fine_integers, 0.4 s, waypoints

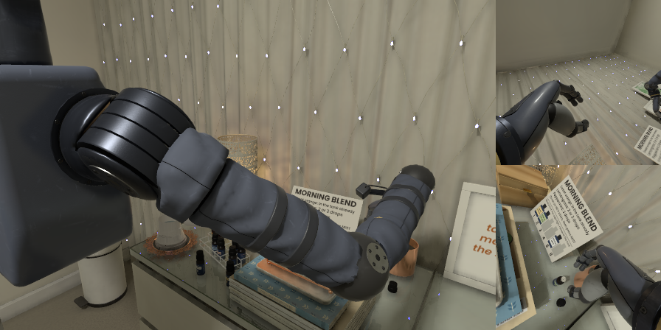R 633 -392 130, 0 0 -100, 81 59 0, 40, tips 15 20 124, 23 74 125, 6 74 125, -10 40 66, -21 39 59. L 425 207 342, 67 -73 -13, 13 28 -95, 38, tips 15 -21 125, 24 -74 125, 6 -74 125, -10 -40 66, -21 -39 60. Base. Camera -145 -527 545, 78 55 -28, 57 -82 -1
63327,-39206,12956,14252,27962,-38,3953,1539,1953,12404,2336,7367,12512,593,7444,12504,-1000,4042,6594,-2102,3897,5932,42505,20739,34225,-4423,19153,-15060,3801,1494,-2080,12452,2353,-7365,12547,599,-7395,12527,-960,-4002,6593,-2128,-3891,5950,0,0,0

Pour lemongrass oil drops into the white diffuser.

63343,-39195,12997,14257,27962,-23,3971,1550,1919,12409,2335,7387,12515,590,7464,12509,-1012,4082,6601,-2069,3894,5938,41938,19058,30048,-11337,19250,-20108,4011,1476,-1917,12496,2350,-7436,12594,598,-7479,12551,-965,-4008,6541,-2102,-3895,5982,0,0,4
